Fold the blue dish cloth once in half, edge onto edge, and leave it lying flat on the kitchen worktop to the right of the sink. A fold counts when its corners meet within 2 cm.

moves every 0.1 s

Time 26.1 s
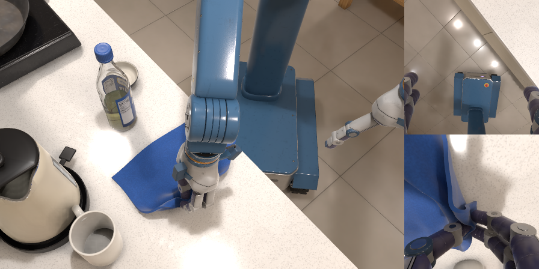C560 R497677320486598486553496416000t500491645i512507645m488505648e511580405 L578645330500600500400500508126t500575645i512426647m488426647e597567412

R471475517504477499500
R468485518504475499500
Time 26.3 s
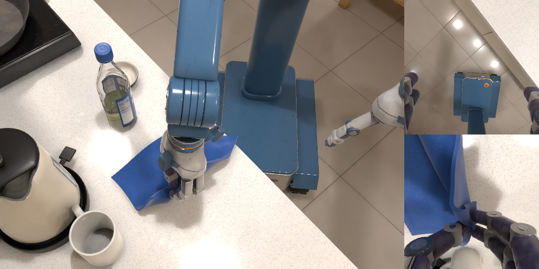C560 R491671323489598486567497426000t500491645i512507645m488505648e506576408 L578645331500600500400500508126t500575645i512426647m488426647e597566412

R467494518503474499500
R468504518502473500500
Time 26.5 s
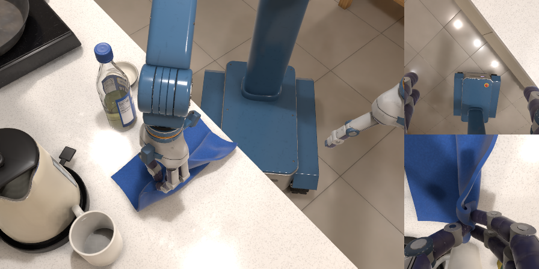C560 R484670326493599487580498441000t500491645i512507645m488505648e499574411 L578645330500600500400500508126t500575645i512426647m488426647e597566412

R470512517502475500500
R477514514502481500500
